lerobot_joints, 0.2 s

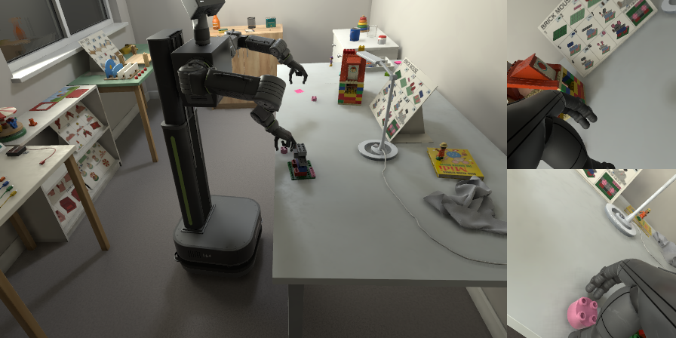R joints 91 19 -134 126 26 -74 126, 386 -49 760, 0 0 -100, 100 9 0, 49, tips 12 8 105, 20 70 105, 5 70 105, -8 34 55, -18 32 50. L joints 111 103 -117 131 56 -60 47, 402 402 907, 0 0 -100, -98 -18 0, 52, tips 13 -7 104, 20 -71 105, 6 -72 105, -8 -34 55, -18 -33 50. Torso joints 667. Base. Camera 554 -1363 1527, -20 81 -55, 98 20 -6
{"right_j1.pos": 91.4, "right_j2.pos": 19.1, "right_j3.pos": -134.0, "right_j4.pos": 126.4, "right_j5.pos": 25.8, "right_j6.pos": -73.7, "right_j7.pos": 126.4, "right_grip.pos": 61, "right_thumb_x.pos": 12.2, "right_thumb_y.pos": 8.0, "right_thumb_z.pos": 104.5, "right_index_x.pos": 19.8, "right_index_y.pos": 69.8, "right_index_z.pos": 105.2, "right_middle_x.pos": 4.9, "right_middle_y.pos": 69.6, "right_middle_z.pos": 105.0, "right_ring_x.pos": -8.3, "right_ring_y.pos": 33.6, "right_ring_z.pos": 55.1, "right_little_x.pos": -18.2, "right_little_y.pos": 32.5, "right_little_z.pos": 50.1, "left_j1.pos": 110.7, "left_j2.pos": 102.8, "left_j3.pos": -117.1, "left_j4.pos": 131.3, "left_j5.pos": 55.6, "left_j6.pos": -60.5, "left_j7.pos": 47.4, "left_grip.pos": 64, "left_thumb_x.pos": 12.6, "left_thumb_y.pos": -7.2, "left_thumb_z.pos": 104.5, "left_index_x.pos": 20.3, "left_index_y.pos": -71.3, "left_index_z.pos": 105.1, "left_middle_x.pos": 5.6, "left_middle_y.pos": -71.8, "left_middle_z.pos": 105.5, "left_ring_x.pos": -8.4, "left_ring_y.pos": -33.7, "left_ring_z.pos": 55.3, "left_little_x.pos": -17.7, "left_little_y.pos": -32.7, "left_little_z.pos": 49.8, "t1.pos": 667.3, "forward.pos": 0.0, "left.pos": 0.0, "turn_left.pos": 0.0}

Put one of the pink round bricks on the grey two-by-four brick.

{"right_j1.pos": 91.1, "right_j2.pos": 19.1, "right_j3.pos": -134.0, "right_j4.pos": 126.3, "right_j5.pos": 25.5, "right_j6.pos": -73.8, "right_j7.pos": 126.4, "right_grip.pos": 61, "right_thumb_x.pos": 12.3, "right_thumb_y.pos": 7.6, "right_thumb_z.pos": 104.5, "right_index_x.pos": 19.8, "right_index_y.pos": 70.3, "right_index_z.pos": 105.2, "right_middle_x.pos": 4.9, "right_middle_y.pos": 69.7, "right_middle_z.pos": 105.0, "right_ring_x.pos": -8.3, "right_ring_y.pos": 33.6, "right_ring_z.pos": 54.5, "right_little_x.pos": -17.9, "right_little_y.pos": 32.5, "right_little_z.pos": 49.4, "left_j1.pos": 110.7, "left_j2.pos": 102.8, "left_j3.pos": -117.2, "left_j4.pos": 131.3, "left_j5.pos": 55.6, "left_j6.pos": -60.5, "left_j7.pos": 47.4, "left_grip.pos": 64, "left_thumb_x.pos": 12.7, "left_thumb_y.pos": -7.2, "left_thumb_z.pos": 104.5, "left_index_x.pos": 20.4, "left_index_y.pos": -71.8, "left_index_z.pos": 105.3, "left_middle_x.pos": 5.7, "left_middle_y.pos": -71.8, "left_middle_z.pos": 105.4, "left_ring_x.pos": -8.4, "left_ring_y.pos": -33.8, "left_ring_z.pos": 55.3, "left_little_x.pos": -17.5, "left_little_y.pos": -32.6, "left_little_z.pos": 49.9, "t1.pos": 667.3, "forward.pos": 0.0, "left.pos": 0.0, "turn_left.pos": 0.0}
